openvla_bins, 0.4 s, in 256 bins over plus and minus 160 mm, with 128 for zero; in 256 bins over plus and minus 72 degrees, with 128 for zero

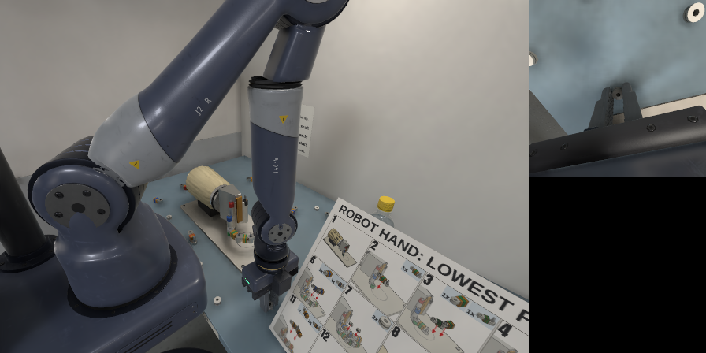R 10 275 527, -2 89 46, 80 -25 54, 16. Base. Camera 500, 3 -89 -46

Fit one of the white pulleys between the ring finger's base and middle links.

128 124 126 128 128 128 0 128 128 128
